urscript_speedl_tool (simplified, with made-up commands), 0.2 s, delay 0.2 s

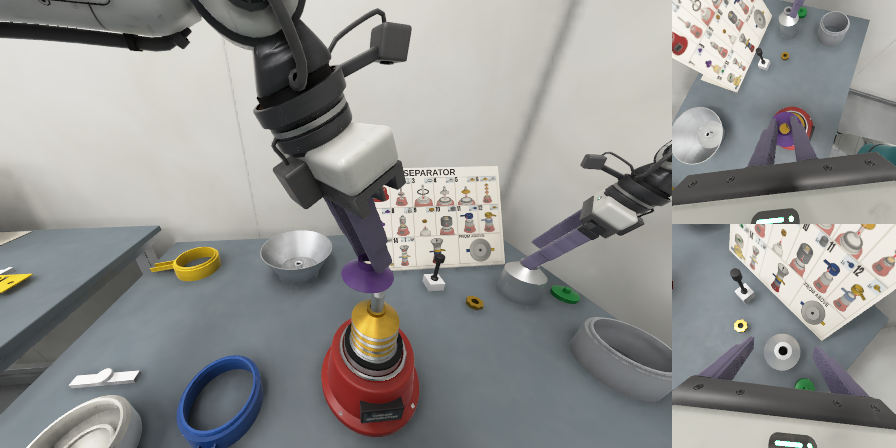R 464 298 431, -31 89 33, 73 0 69, 110. L 46 167 238, 37 89 25, 55 1 -84, 25. Base. Camera 1207, 0 46 89, 100 0 0

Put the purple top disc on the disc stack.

right: speedl(in_tool([-0.003, 0.001, 0.000, 0.00, 0.00, 0.00]), a=5)
right: rq_move(37)
left: speedl(in_tool([0.002, 0.003, 0.006, 0.00, 0.00, 0.00]), a=5)
left: rq_move(225)
set_base([0.000, 0.000, 0.00])
